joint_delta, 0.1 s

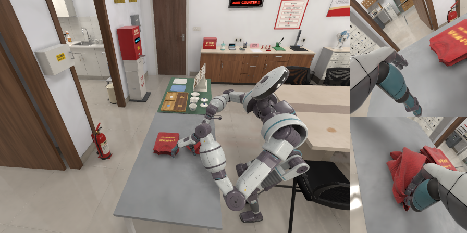R joints 53 69 -33 142 -125 69 -154, 497 -209 33, -5 -4 -100, 81 59 -6, 0, tips 22 51 151, 29 71 154, 6 70 153. L joints 73 25 -25 126 27 -115 38, 681 137 164, 0 0 -100, -100 0 0, 119, tips 21 14 152, 30 -130 154, 6 -130 154. Torso joints 351. Base. Camera 721 1040 1075, 1 -83 -55, -100 0 -2

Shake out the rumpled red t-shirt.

R540489511511535531501500t504527488i500480492m500492496 L500500500501500500500500 B500500500
